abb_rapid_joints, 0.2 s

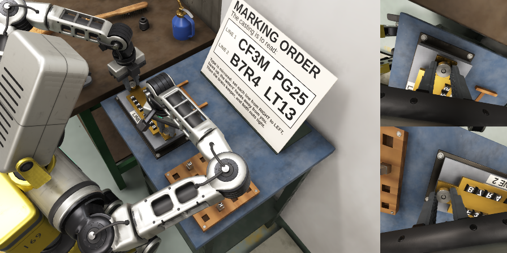R joints 107 29 -95 109 -75 89 -119, 383 -69 54, 0 0 -100, -31 95 0, 24. L joints 123 35 -119 102 -65 77 143, 435 148 52, 0 0 -100, 100 -7 0, 26. Torso joints 354. Base. Camera 52 -487 912, 38 37 -85, 67 -74 -2
T_ROB_R: MoveAbsJ [106.8,28.8,-94.7,108.8,-75.2,88.6,-119.0], vmax, fine, tool0;
T_ROB_R: g_MoveTo 24.0;
T_ROB_L: MoveAbsJ [123.0,34.6,-119.1,102.0,-64.9,76.8,143.3], vmax, fine, tool0;
T_ROB_L: g_MoveTo 25.7;
Set_torso [354.1];
Set_base [0.0,0.0,0.0];

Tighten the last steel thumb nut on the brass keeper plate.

T_ROB_R: MoveAbsJ [109.2,28.5,-97.4,108.7,-73.6,86.7,-96.4], vmax, fine, tool0;
T_ROB_R: g_MoveTo 0.1;
T_ROB_L: MoveAbsJ [120.4,35.7,-115.7,101.8,-67.0,79.2,117.8], vmax, fine, tool0;
T_ROB_L: g_MoveTo 0.0;
Set_base [-0.2,-0.1,0.0];
